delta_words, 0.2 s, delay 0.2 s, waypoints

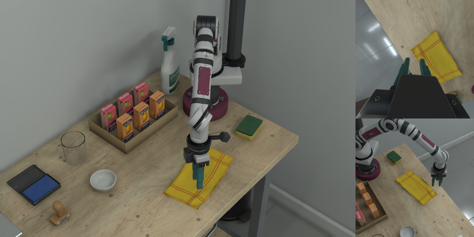R 57 1230 1110, 0 100 0, -28 0 96, 28. Camera 2245, 0 66 75, 100 0 0

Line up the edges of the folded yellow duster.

R up 4 away 1 tipaway 0
